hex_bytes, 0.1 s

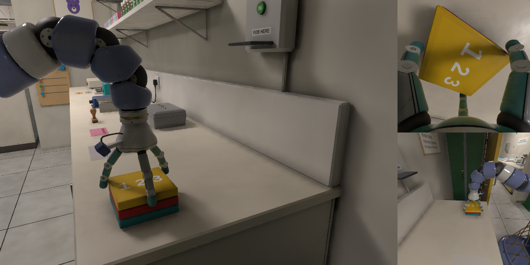R -141 287 554, 1 100 0, -46 0 89, 142, tips 0 -85 145, 77 43 144, -75 41 144. Camera 339, -1 29 96, 100 2 0

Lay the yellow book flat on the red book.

7A47BA7958008008000008008168137ED7F680B800800800
